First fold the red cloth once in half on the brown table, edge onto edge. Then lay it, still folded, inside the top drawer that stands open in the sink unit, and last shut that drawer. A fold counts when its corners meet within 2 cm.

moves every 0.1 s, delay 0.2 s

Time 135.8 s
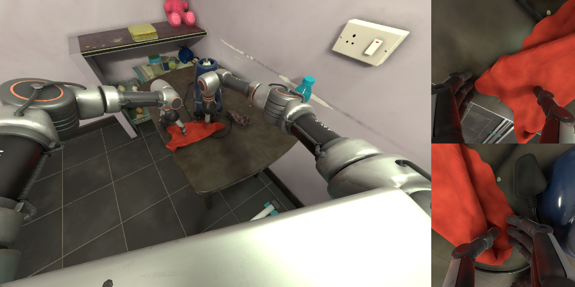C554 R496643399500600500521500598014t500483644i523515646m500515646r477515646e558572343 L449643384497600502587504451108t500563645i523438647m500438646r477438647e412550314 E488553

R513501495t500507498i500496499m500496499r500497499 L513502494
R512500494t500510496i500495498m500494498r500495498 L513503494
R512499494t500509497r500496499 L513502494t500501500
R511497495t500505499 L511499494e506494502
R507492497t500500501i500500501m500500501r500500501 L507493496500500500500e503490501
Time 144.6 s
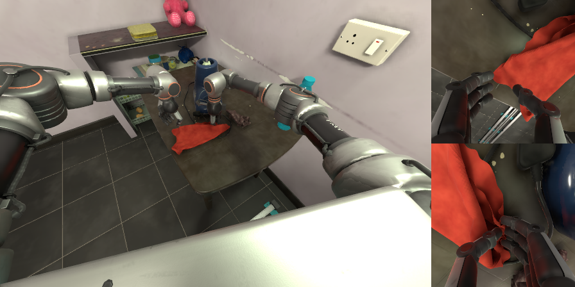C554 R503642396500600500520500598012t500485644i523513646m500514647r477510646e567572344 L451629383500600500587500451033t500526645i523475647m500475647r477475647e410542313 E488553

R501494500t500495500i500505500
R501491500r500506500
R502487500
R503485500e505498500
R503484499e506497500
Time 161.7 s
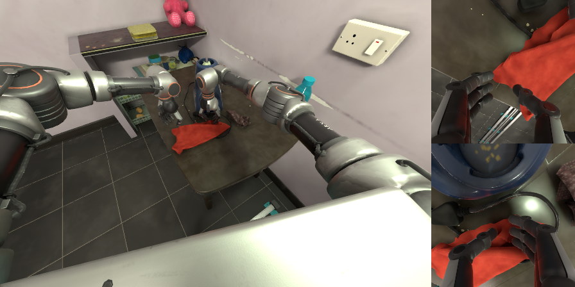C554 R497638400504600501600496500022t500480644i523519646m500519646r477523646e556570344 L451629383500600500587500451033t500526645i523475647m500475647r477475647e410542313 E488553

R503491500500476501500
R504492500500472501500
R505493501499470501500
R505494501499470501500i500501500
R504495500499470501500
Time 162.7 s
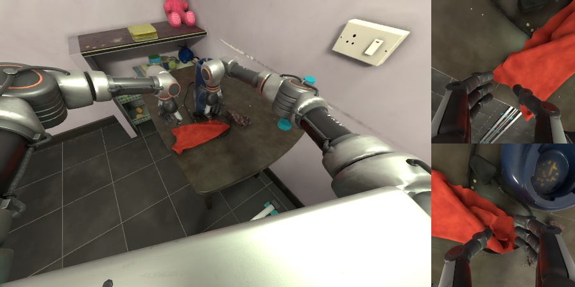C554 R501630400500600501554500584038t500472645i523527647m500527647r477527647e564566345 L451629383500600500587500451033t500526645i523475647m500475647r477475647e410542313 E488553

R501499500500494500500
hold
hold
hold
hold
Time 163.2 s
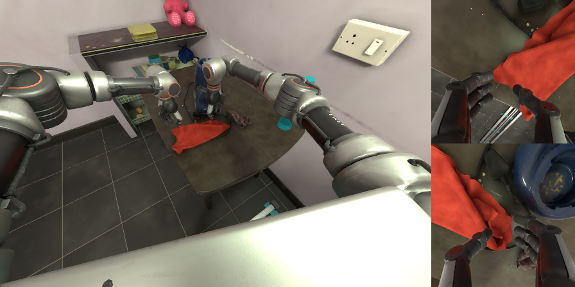C554 R502629400500600500542500591038t500472645i523527647m500527647r477527647e564566345 L451629383500600500587500451033t500526645i523475647m500475647r477475647e410542313 E488553

R501504502500505500500 L498505502500497500500t500502500i500498500m500498500r500498500
R501509504500511500500 L495511504500493500500
R501513506500515500500 L492516505500490500500
R502516506500516500500 L491519506500488500500
R501517504500513500500 L492519505500490500500t500501500
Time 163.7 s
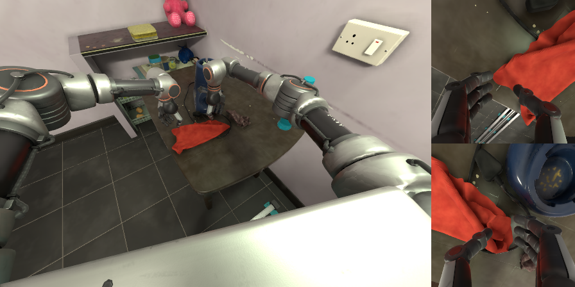C554 R502633402500600500555500584038t500472645i523527647m500527647r477527647e563567345 L449633385500600500591500459037t500528645i523473647m500473647r477473647e411546314 E488553

R500517502500510500500 L495517503500493500500e504509502
R499515500 L497514502e504507501
R499513499501502500500 L499512501501498500500e503505501
R499511499e499508498 L500509500e502505501
R499508498500500500500 L500506500
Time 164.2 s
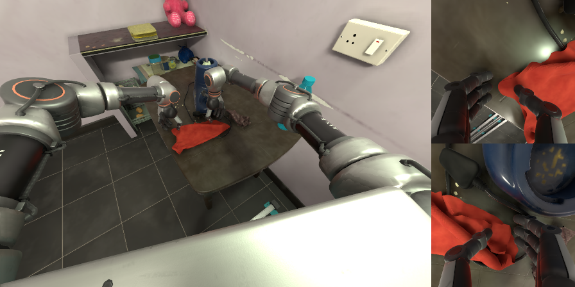C554 R502641402500600500567500574038t500472645i523527647m500527647r477527647e560571344 L447642386500600500595500470038t500528645i523473647m500473647r477473647e413551314 E488553

R499505499 L500504500
hold
hold
Rt500499501
Rt500498501
hold
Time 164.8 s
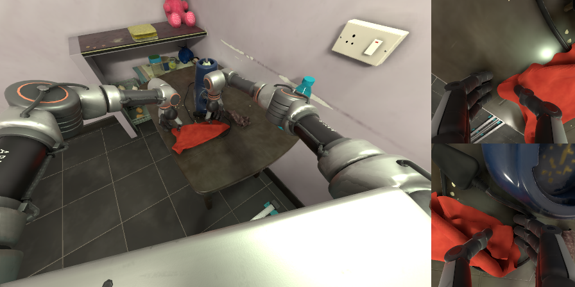C553 R502643402499600500567500574037t500472645i523527647m500527647r477527647e559573344 L447643387500600501596500470037t500528645i523473647m500473647r477473647e413552315 E488553

R500502500t500503501i500495500m500495500r500495500 Lt500496500i500504500m500505500r500504500
R499502499t500505500m500494500 L501503500i500505500r500505500
R498501498i500495500r500495500 L502502500i500505500m500505500
R498501498t500505500i500495500m500494500r500495500 L503502499t500496500i500505500m500505500r500505500
R498502499t500505500i500495500m500494500r500495500 L503502499t500496500i500505500m500505500r500505500
R498501499t500505500i500495500m500494500r500495500 L502502499t500496500i500505500m500505500r500505500
R498501498t500505500i500495500m500494500r500495500 L502502499t500496501i500505500m500505500r500505500
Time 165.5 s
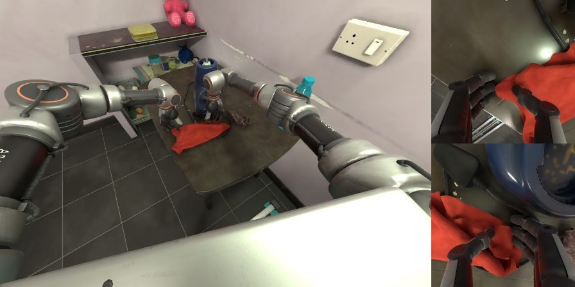C554 R501643401499600500567500574024t500478645i523520647m500520647r477520647e560573343 L448643386501600501596500471026t500523644i523480647m500479647r477479647e413551315 E488553

R498502498t500505500i500495500m500494500r500495500 L503502499t500496501i500505500m500505500r500505500
R498502498t500505500i500495500m500494500r500495500 Lt500496501i500505500m500505500r500505500
Rt500504500i500495500m500494500r500495500 L502502500t500496500i500505500m500505500r500505500
R499501499t500504501i500495500m500494500r500495500 L502503499t500495500i500505500m500505500r500505500
R498501498t500504501i500495500m500494500r500495500 L503503499t500495500i500505500m500505500r500505500
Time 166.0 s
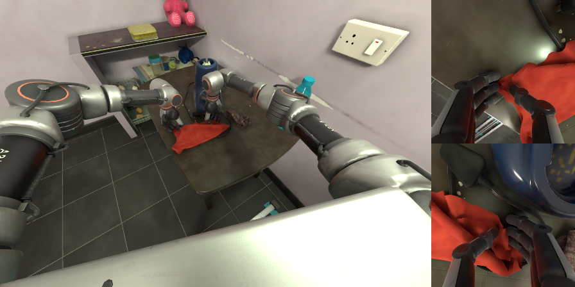C553 R500643400499600500567500574011t500484645i523514647m500512647r477514647e560573343 L449643386501600501596500470015t500518645i523486647m500486647r477486647e413551315 E488553

R498502498t500504501i500494500m500494500r500494500 Lt500496500i500505500m500506500r500505500
R498502499t500505500i500494500m500494500r500494500 L502502500t500496501i500505500m500506500r500505500
R498502499t500505500i500494500m500493499r500494500 L502502500t500496501i500505500m500506500r500505500
Rt500506500i500494500r500494500 Lt500496501i500505500m500506500r500505500
Rt500502499i500494499m500496498r500494499 Lt500495500i500505500m500506499r500505500
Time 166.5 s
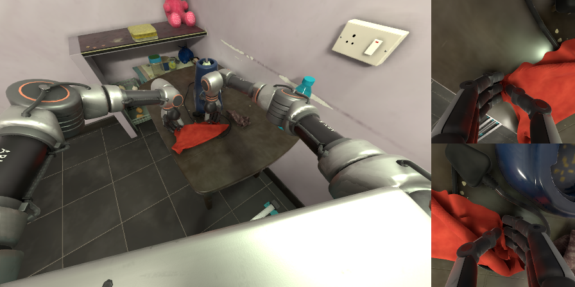C553 R499643399500600500567500574001t500489646i523506647m500507649r477506647e560573343 L450643386501600501596500471000t500512645i523493647m500493647r477493647e414551315 E488553

Rt500507497i500497499m500492497r500497499 Lt500494500i500505500r500505500
Rt500512494i500495497m500488495r500495497 Lt500494498i500503499r500502499
Rt500516493i500495497m500486495r500494497 Lt500489495i500505498m500509496r500504498
Lt500484493i500507497m500513495r500507497
hold
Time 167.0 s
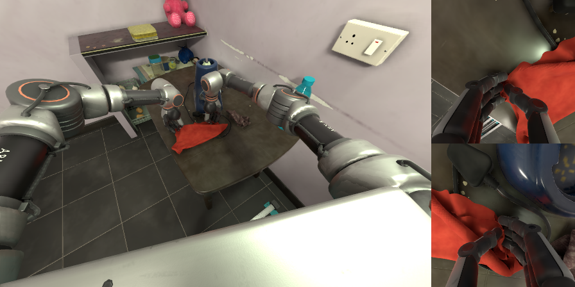C553 R499643399500600500567500574000t500490646i523500645m500508649r477501646e560573344 L451643386501600501596500470000t500510646i523499647m500493648r477498646e414551315 E488553

Lt500485493i500504498r500504498
Rm500485494
R500501500 L500501500
R501496499 L500496498
R503487496 L502488496
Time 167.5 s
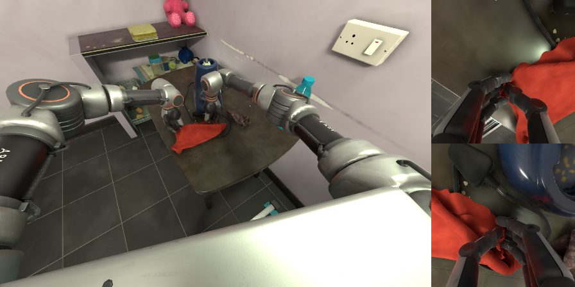C554 R499642399500600500567500574000t500491645i523497644m500508649r477497644e560573343 L451643385501600501596500471000t500509646i523505644m500492649r477504643e414551315 E488553

R505477493 L504478493
R506471492 L505472491e493477497
R505470491 L506470491
R506467490t500512494i500499500 L506468490m500518492r500501500
R505477492 L504477491
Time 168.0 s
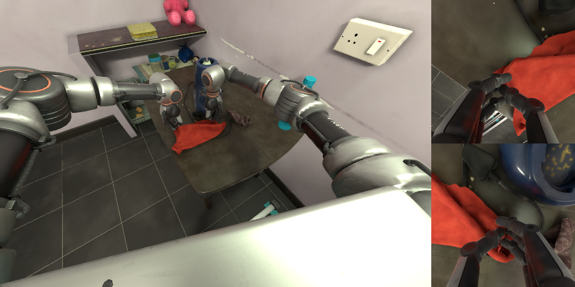C554 R501631395500600500567500574000t500494645i523497644m500510650r477497645e568568343 L453632381501600501596500470000t500501642i523505644m500489651r477504643e410542312 E488553

R501490497 L502490497
R500499501
L500500501
hold
hold
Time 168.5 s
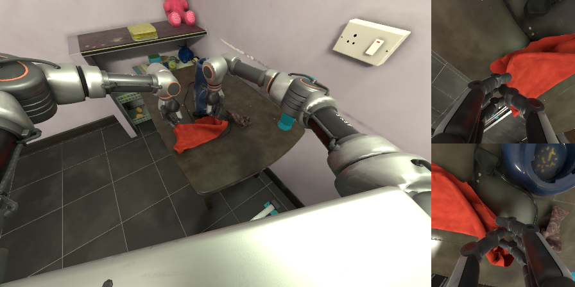C554 R503625393500600500567500574000t500494645i523496644m500510650r477496644e571566344 L454626380500600500596500470000t500501642i523505644m500489651r477505643e409538312 E488553

R500500500
hold
L500501500
L500501500
R500500500
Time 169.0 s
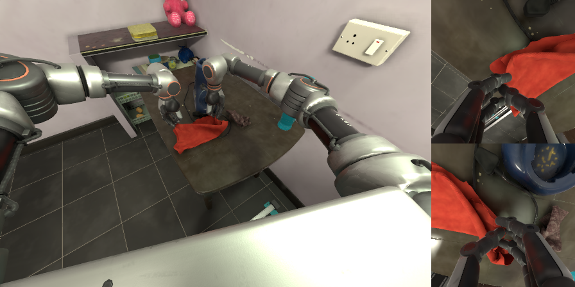C554 R503625393500600500567500574000t500494645i523496644m500510650r477496644e570566345 L454626380500600500596500470000t500501642i523505644m500489651r477505643e409538312 E488553

hold
hold
hold
hold
hold
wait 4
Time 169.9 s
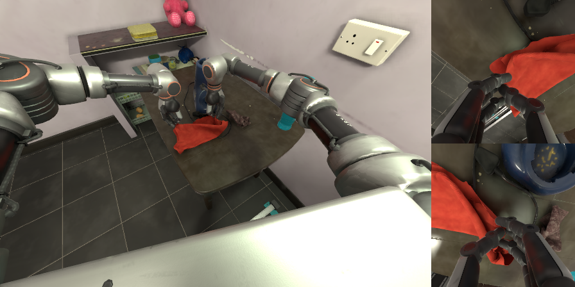C554 R502625394500600500567500574000t500494645i523496644m500510650r477496644e570566345 L454626380500600500596500470000t500501642i523505644m500489651r477505643e409538312 E488553

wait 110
R499502501 L499505502
R499505502 L498510504
R498509502 L496516507
R498511503 L496520508
R498511503 L496521508
R497510503 L496520507
